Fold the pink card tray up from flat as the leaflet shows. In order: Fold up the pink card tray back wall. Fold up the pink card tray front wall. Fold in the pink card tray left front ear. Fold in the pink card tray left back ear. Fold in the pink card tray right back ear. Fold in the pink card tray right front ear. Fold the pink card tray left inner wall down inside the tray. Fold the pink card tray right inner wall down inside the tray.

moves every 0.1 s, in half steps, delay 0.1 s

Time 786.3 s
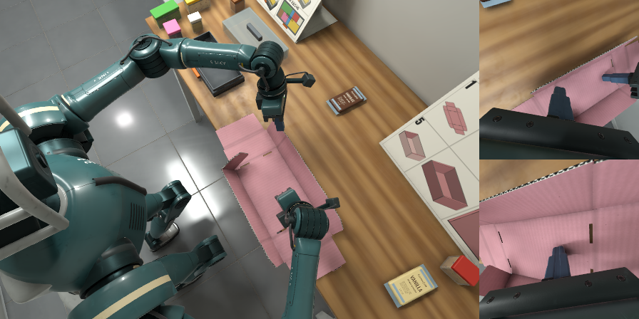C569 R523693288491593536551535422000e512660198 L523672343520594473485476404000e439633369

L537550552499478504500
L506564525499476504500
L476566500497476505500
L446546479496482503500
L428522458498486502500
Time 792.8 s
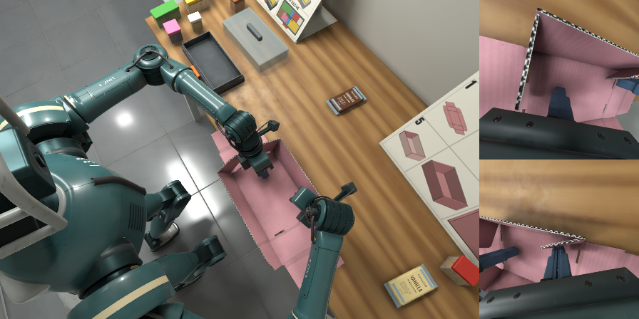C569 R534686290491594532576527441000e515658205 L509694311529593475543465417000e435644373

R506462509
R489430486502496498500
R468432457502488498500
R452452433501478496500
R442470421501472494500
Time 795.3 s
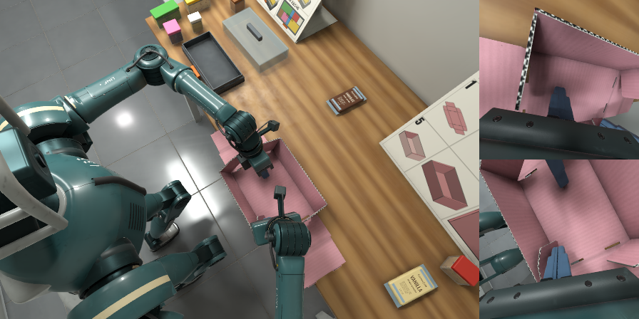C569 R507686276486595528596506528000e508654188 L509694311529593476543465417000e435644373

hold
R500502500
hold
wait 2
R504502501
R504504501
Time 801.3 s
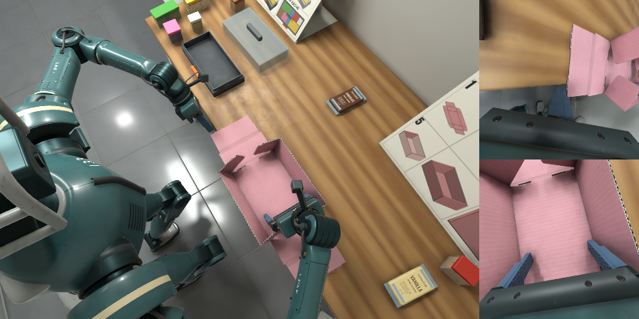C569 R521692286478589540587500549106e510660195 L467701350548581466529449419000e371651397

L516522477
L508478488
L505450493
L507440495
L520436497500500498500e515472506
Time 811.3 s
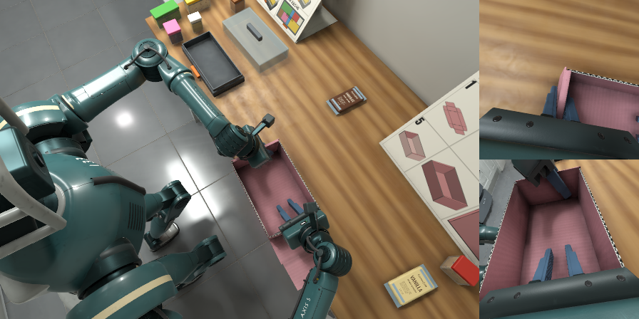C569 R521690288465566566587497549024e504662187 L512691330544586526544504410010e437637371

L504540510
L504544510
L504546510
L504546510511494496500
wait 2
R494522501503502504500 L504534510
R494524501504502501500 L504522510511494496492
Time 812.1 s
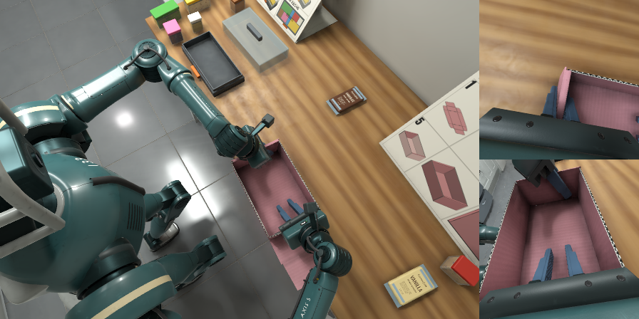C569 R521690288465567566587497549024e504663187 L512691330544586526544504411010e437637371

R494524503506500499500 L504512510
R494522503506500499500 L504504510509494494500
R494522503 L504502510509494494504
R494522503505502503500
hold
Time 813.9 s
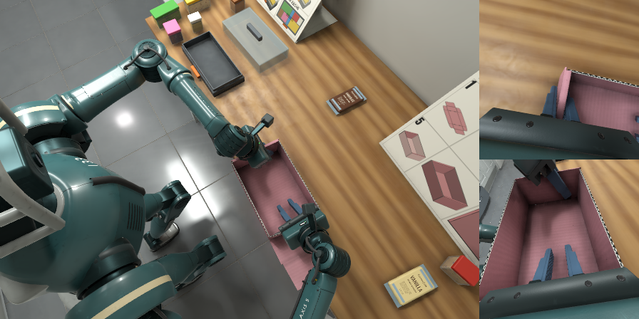C569 R522690288467566567587493550024e504662186 L512691330544586525545503411010e437638371

hold
hold
R494520503 L506534511
R494518503 L506516511
R494516501 L508502511
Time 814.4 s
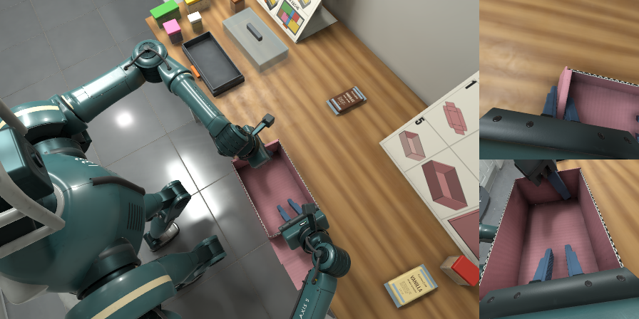C569 R522690288466566567586493550024e504663186 L512692330543587525545503411010e437638371

R494512501 L508492511511494492514
R494510501 L506492509511494492500
R496508503 L505496505509496492497
L502500502
hold
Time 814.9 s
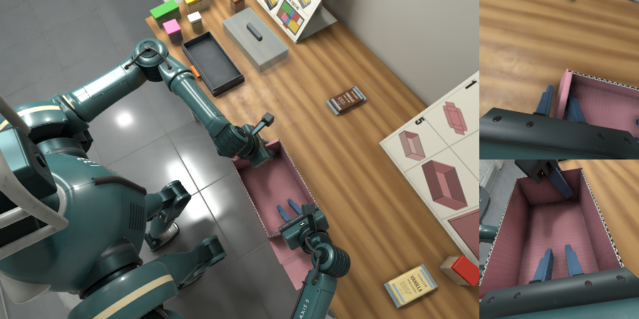C569 R521690288466566567587493550024e504662185 L512690331545585529546506411016e437637371

hold
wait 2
R496506501
R496502501 L502502502
R496500501
R498498502
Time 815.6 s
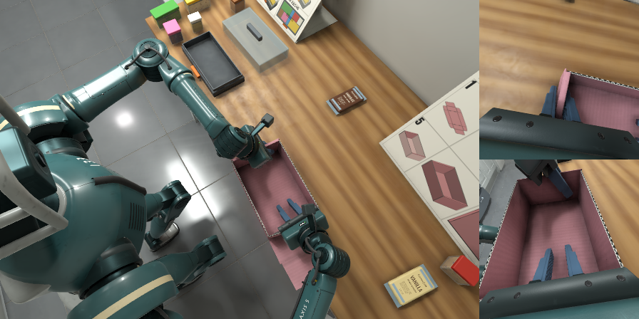C569 R521690288466566567587494550024e504662185 L512690331545584529546506411012e437637371

hold
hold
hold
L502504500498498498505
L504502499495498497500
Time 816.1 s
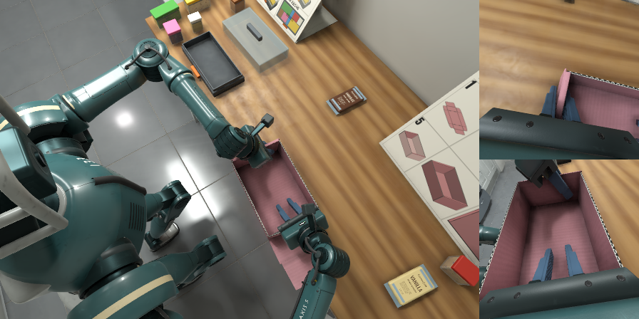C569 R521689288466565568587494549024e504662185 L513690331545584528546505411017e437637371

hold
L502504500
R500502500
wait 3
L500510500504500499500
L500518502506500501495
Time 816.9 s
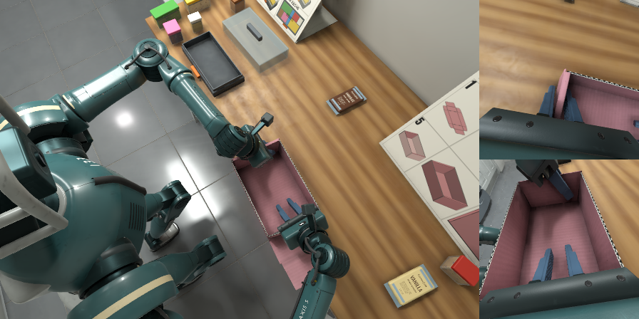C569 R521689288466565568587494549024e504662185 L513690331546584528547503412017e437637371

L498520502
L499520504502498500494
L499522504
L498522502504498501500
L498522502
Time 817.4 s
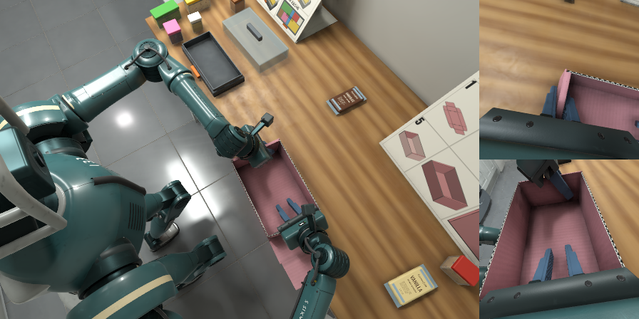C569 R521689288466565568587494549024e504662185 L513690331546584528546504412011e437637371

L500524502
L498532502
L498540502
L499548504e503514495
L499554504
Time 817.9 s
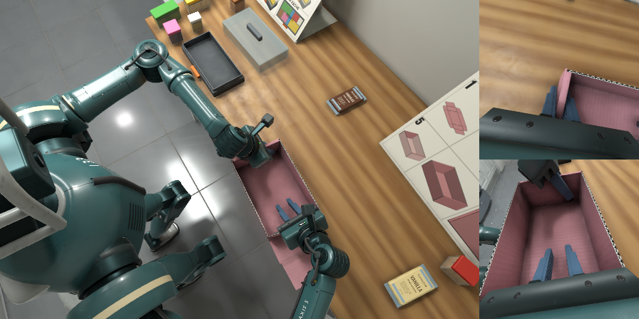C569 R521689288466565568587494549024e504662185 L513691331545585528546504411011e437637371

L499558506
L499560506
L501560508509498494497
L501558508
hold
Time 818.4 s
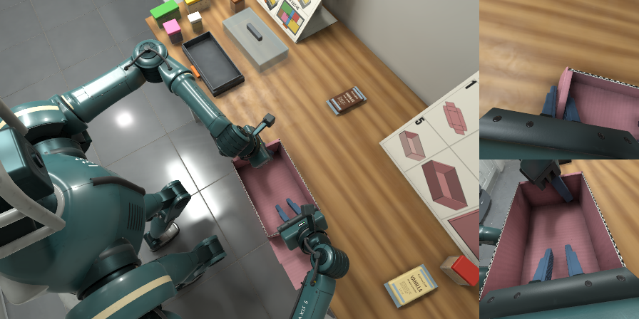C569 R520689288466565568587494549024e504662185 L512692331542587526546504411011e437638371

hold
hold
hold
R509474492484504503500 L503538506508498488500
R513446480471510507494 L505522505506498487500
R520434464469518509500 L505510503
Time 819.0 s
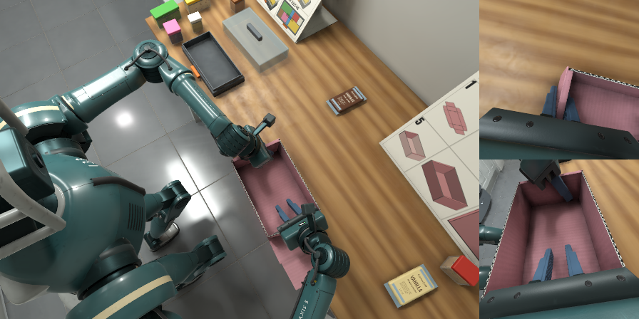C569 R521687287466568565587497548024e505661186 L512692330542587525547503412011e437638371

R527440447473528511492 L507500503
R535450431477544510500 L507500503508500488500
R535464421480556512496 L507502503507500491495
R531484418482562515500 L505504503507498493500
R528500414483564521500 L505506503505496495500
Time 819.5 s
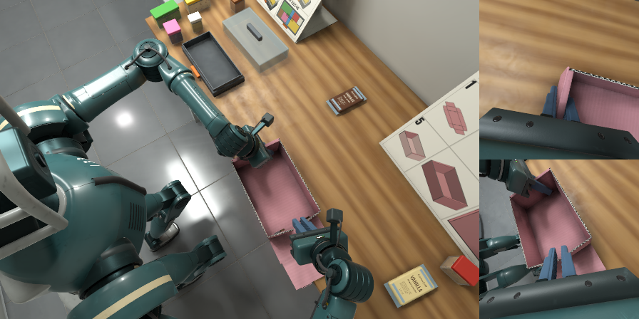C569 R529671269482580557598516509010e500645174 L512691330545585526547502412010e437637371

R524518413489560528500 L505506503506492497500
R518534414493558532500 L503508504504492497500
R515542412494558534500 L502510502504494497500
R515544410494558534490e449442472 L502516502506494497500
R515546410494558534500e456452481 L502526502
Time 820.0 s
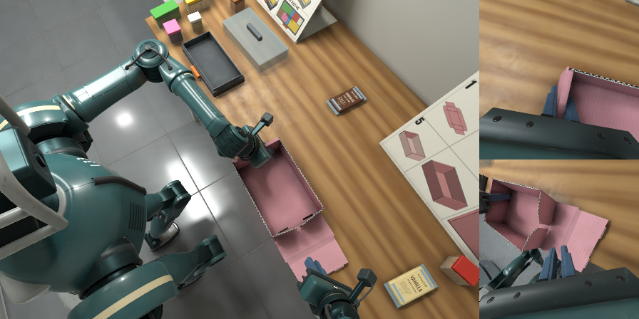C569 R535678245491582556578540453010e484627162 L513691331544585527550502413010e437638371

R512544417495554531500e465462488 L500534502506496497500
R509528448497534521500 L500534502
hold
hold
hold
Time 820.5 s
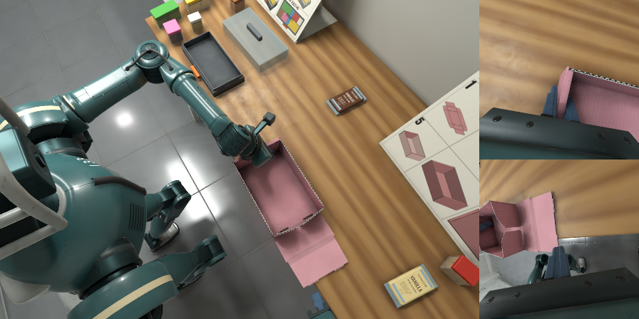C569 R537685231494582557551551431000e480622160 L513692331542587526550502413010e438638370

hold
hold
R499548508
R494592515
R488598526
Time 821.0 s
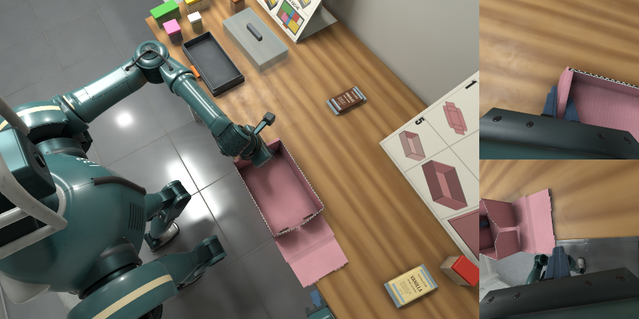C569 R536695232494582556551551431000e483625161 L513692331541587526550502414010e438638370

R485570531
R488522524
R494476513
R499448506
R501438508
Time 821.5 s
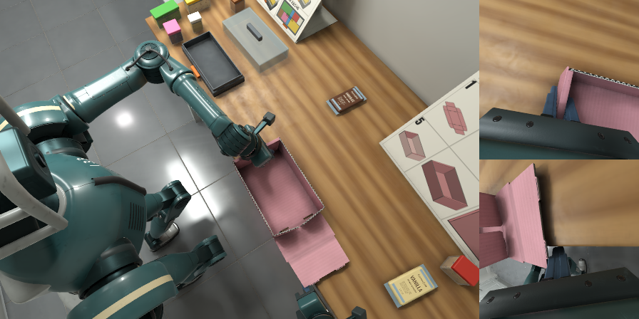C569 R534698238494582556551551431000e484626162 L513692331541587526551502414010e438638370

R509436517502500498500
R521440529503500495500
R544450541504502489500
R561462550504502485514
R568468555503502483507
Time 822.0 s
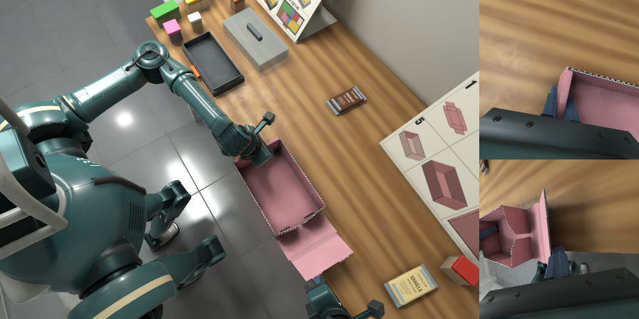C569 R542682246501581558555548432000e487630163 L512692331541587527552502414009e438638370

R566470556503502483510
R553470552501502482500
R539470548499504482515
R518466544495508481500
R497466541490510479514
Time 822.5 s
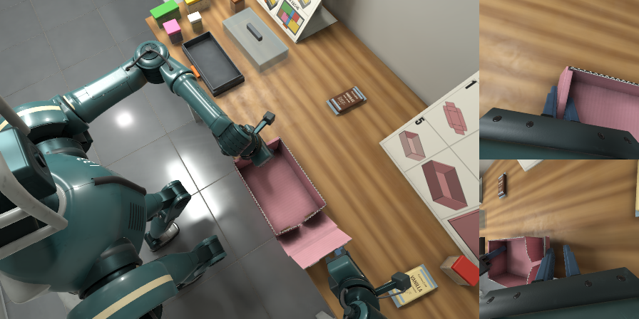C569 R553673259516580557559538429020e497643171 L512692332540587527552502415009e438638370

R487470541488510480500
R483478543484512480518e527514530
R481484544482514481500
R479490544483514483519
R480494540484512487500
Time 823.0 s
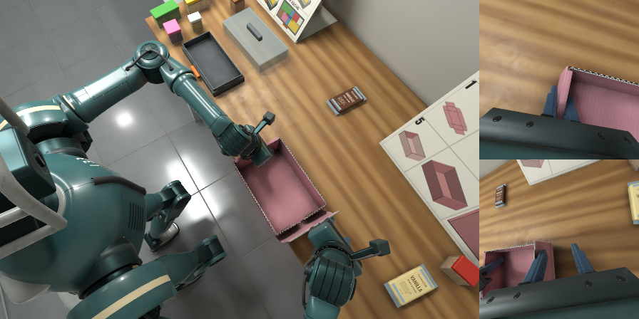C569 R548666270538583542555517418055e505647180 L512692331540587527552502414009e438638370

R480500536484512489515
R481508532486510492500
R483512531489508494507
R485518529489506496500
R486522527491506497500
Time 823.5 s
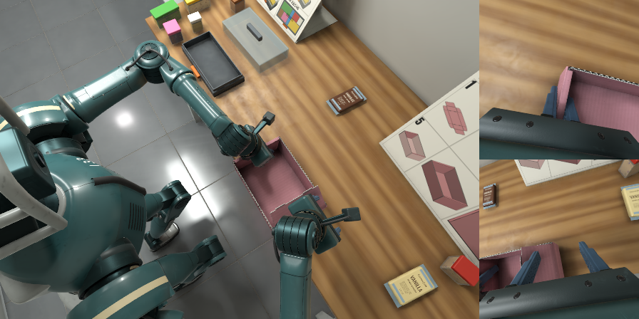C569 R543667278548583527548501412075e512652195 L512692331541587527551502414009e438638370

R491518518
hold
hold
hold
R504522510500496500500
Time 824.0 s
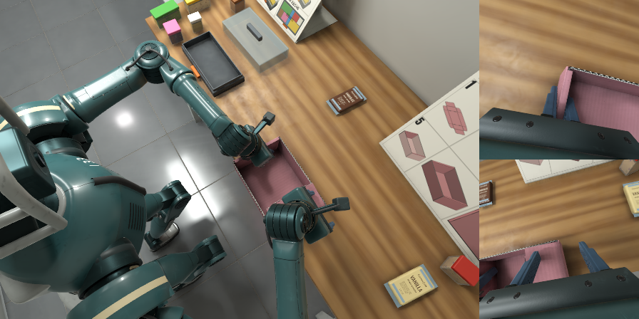C569 R541669280549584525546500411075e513653198 L512692331541587527551502414009e438638370

R503542516
R502550514
R501548508498498502503
R501546506500498502503
R499542504500500500484
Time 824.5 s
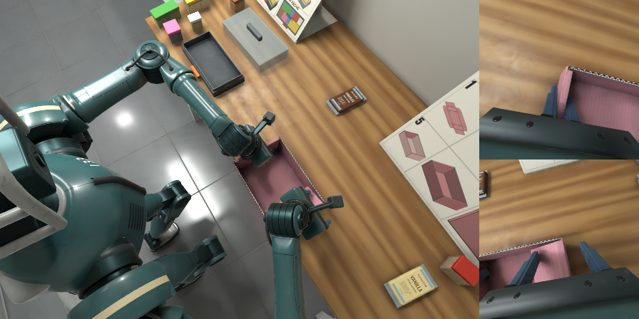C569 R541680283548584526548500412078e512657197 L512692331541587527551502414009e438638370

R500538502
R502534500498500500472
R505528495
R505522493500500500474
R506512489496502499500
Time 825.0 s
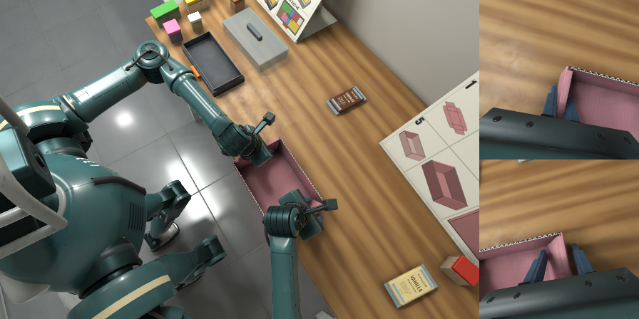C569 R541687283549583526548500412037e511660196 L512692331541587527551502414009e438638370

R508504486493506497469
R510504488 L502528500
R512508490496504499500
hold
R502510502494502499500
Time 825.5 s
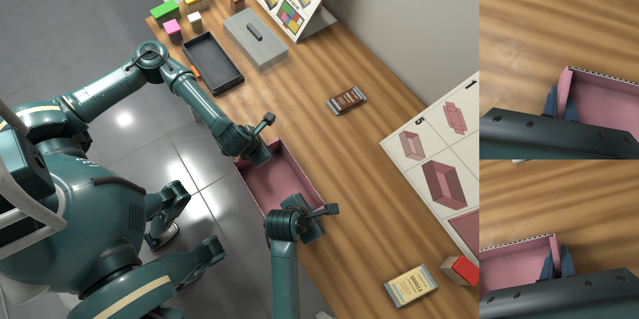C569 R542687281550583524547498412009e510659195 L512692331541587526551502414009e438638370

hold
R502510502494502501497
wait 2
R504514499
R504520497
R504530497
R504540497
R504548497494504501507
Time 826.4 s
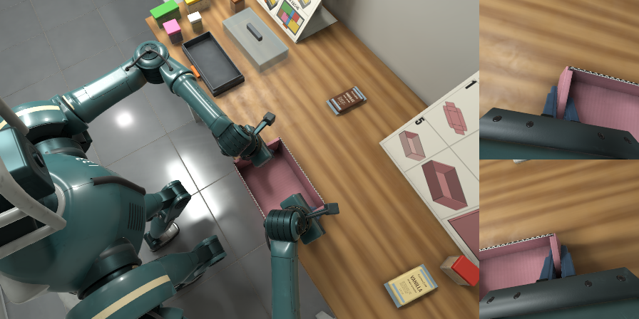C569 R542688281550583525547498412009e510659194 L512692331541587526551502414009e438638370

R504554497
R503556495
R506552497
R506550499497504494500
hold
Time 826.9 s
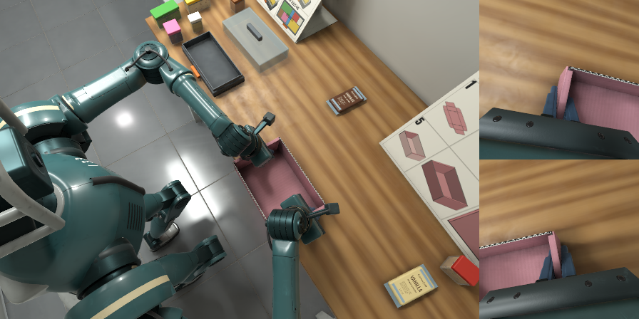C569 R542690281547585523547498412010e510660195 L512692331541587526551502414009e438638370

hold
R508530499 L502518500
R508516499 L504510499
R510506500 L504504501
R515498504 L511500504
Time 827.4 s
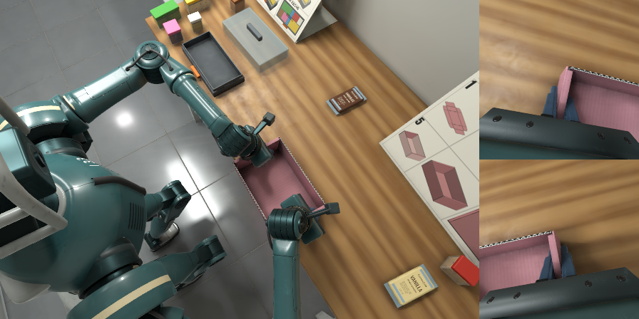C569 R542689281547585523548498412009e510660195 L512692331542587527551502414009e438638370

R530498511 L524502512
R541500517 L538504520
R546502523 L543506523
R546504523 L543506525
R535506516 L534508519
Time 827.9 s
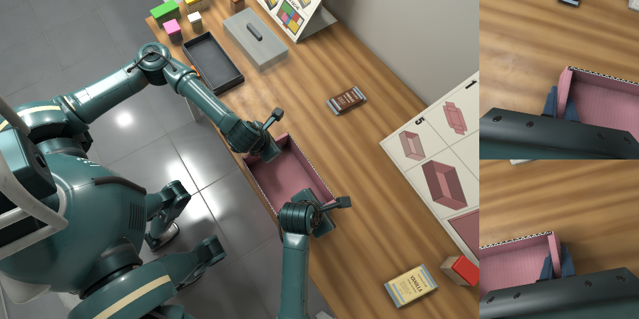C569 R551689285548585524548498412009e512661201 L521691336543586528551503414009e439638368

R522508508 L520512511
R513508504 L511512506
hold
R508508501
L505510503
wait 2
R508506501499504492520 L505510503505500493521
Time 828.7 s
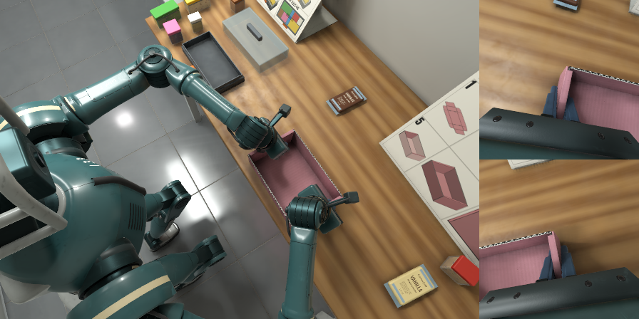C569 R553689286547585523548498412009e513661202 L523691337542586528551503414009e440638367

hold
hold
R502508502 L502512502505500495500
hold
L502512500
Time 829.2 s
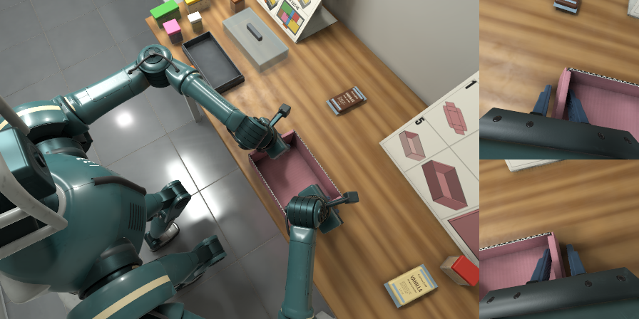C569 R554689286549584522546496411029e513661203 L523691337543585529551503414030e440638367

R500502502 L500508500
R489478498500500502500 L491480493500500498500
R478446492501500506500 L480448489496502501500
R473426486501498508505 L476424488494504501504
R475430484500496510504 L474426488492504503503
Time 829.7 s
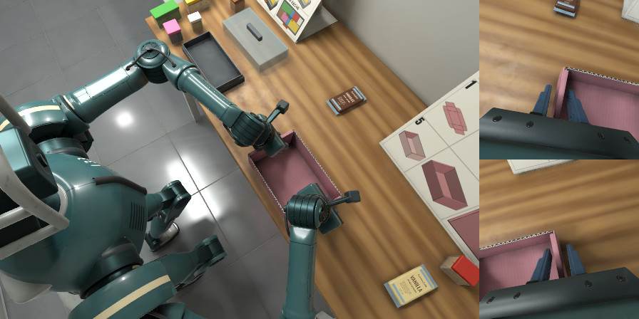C569 R550679284546586522547498412034e514657202 L520681335543587526550501414031e438634369

R479438481502496510500 L474434492492504503500
R482442477505496507508 L471438495492504501508e479466520
R483446474507496507500 L467444499492504499500
R485450472507494507520 L466448504489504498518
R487454470509494507500 L467452508489506496500
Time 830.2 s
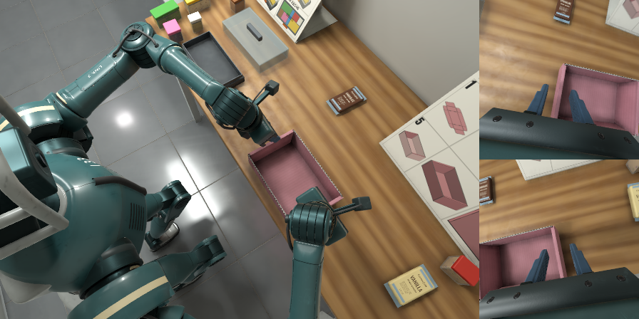C569 R545663278538588528551506414050e514651197 L511664334543589517547494412050e432626375

R486454468509494507530e488476466 L465454508489506496530
R486454468509494507500e486476466 L465454506489506496500
R489458471507496507500e487480470 L467456508491506495500
R493476483505498505500e493490485 L480472503
R497492494e497498492 L494492501498502500500
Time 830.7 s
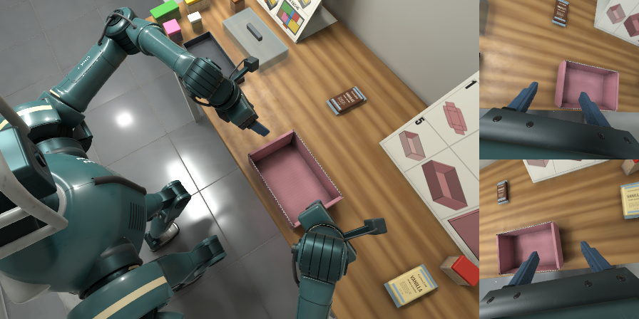C569 R541653270532588536554515417080e511646190 L503653336548588507542485411080e424623382

hold
hold
hold
hold
L498502498
hold
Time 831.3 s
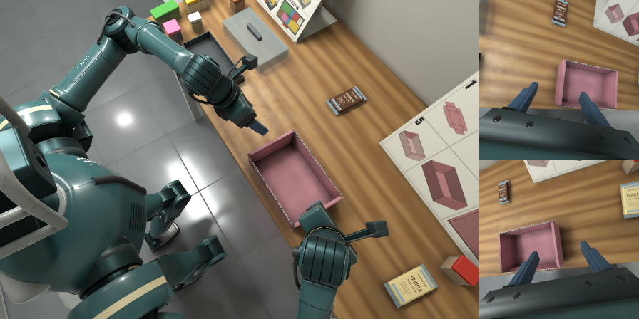C569 R541652270531588536554515417080e510646189 L503653336547588507541484410080e424623382

hold
hold
hold
hold
hold
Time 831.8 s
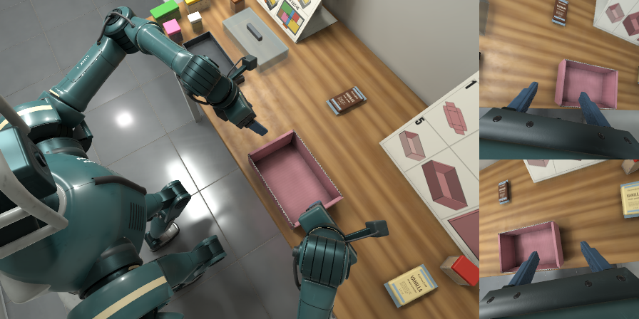C569 R541652270531588536554515417080e511646189 L503653336547588507541484410080e423623382

hold
hold
hold
hold
hold
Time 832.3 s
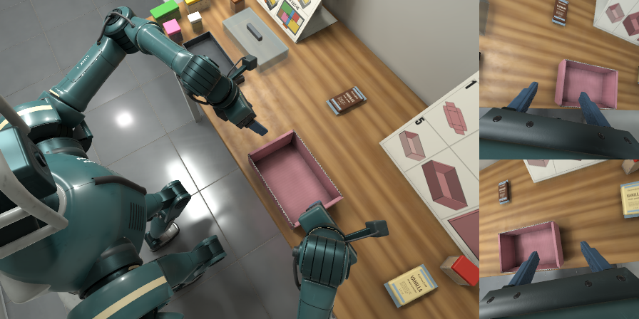C569 R541652270531588536554515417080e511646189 L503653336547588507541484410080e423623382

done
